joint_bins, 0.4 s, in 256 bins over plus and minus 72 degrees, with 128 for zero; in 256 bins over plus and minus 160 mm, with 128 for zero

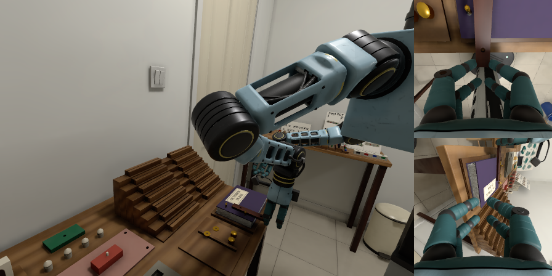R joints 33 24 -59 71 107 -63 -93, 406 32 90, -25 85 -47, -13 45 88, 12, tips 18 -14 131, 19 14 131, -19 14 131, -19 -14 131. L joints 35 64 -97 137 -151 73 19, 195 189 49, 1 0 -100, 41 -91 0, 18, tips 18 17 131, 19 -17 131, -19 -10 129, -19 11 129. Torso joints 813. Base. Camera -101 684 454, 78 -56 -28, -56 -83 8

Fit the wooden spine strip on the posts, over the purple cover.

128 128 128 128 128 128 128 28 128 128 128 128 128 128 128 128 128 128 128 128 127 128 128 128 127 128 129 57 128 135 129 128 119 130 128 124 127 128 132 127 128 128 128 128
